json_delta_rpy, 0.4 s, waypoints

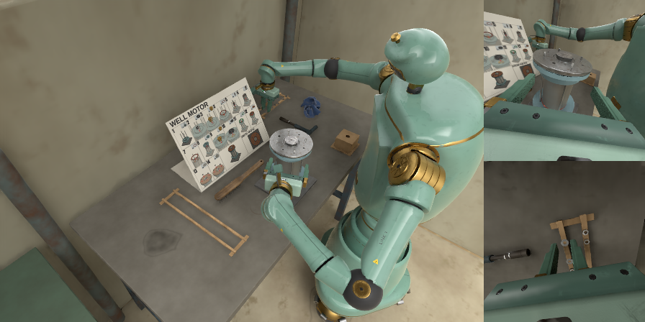R 575 -415 36, 0 0 -100, 90 -44 0, 24. L 407 119 200, -3 -99 -14, -100 3 0, 108. Base. Camera 374 871 952, 18 -69 -70, -97 -24 -1

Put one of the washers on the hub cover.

{"right": {"position": {"x": 1.2, "y": -0.6, "z": -16.1}}, "left": {"position": {"x": 0.1, "y": 0.0, "z": -0.1}}, "base": {"forward": -0.1, "left": 0.0, "turn_left": 0.0}}
